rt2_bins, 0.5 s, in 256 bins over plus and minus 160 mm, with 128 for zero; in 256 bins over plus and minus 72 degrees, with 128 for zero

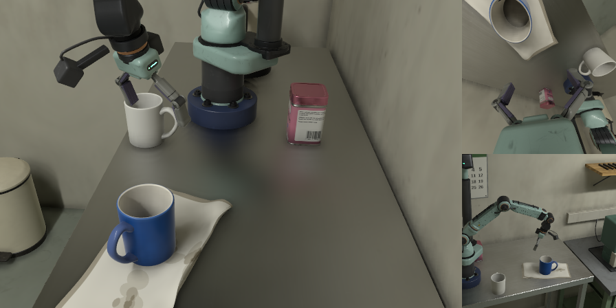R 331 238 200, -30 -5 -95, 18 -98 0, 92. Camera 613 697 470, -57 -62 -54, -74 67 2

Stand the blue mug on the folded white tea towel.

1 128 128 128 128 128 128 0
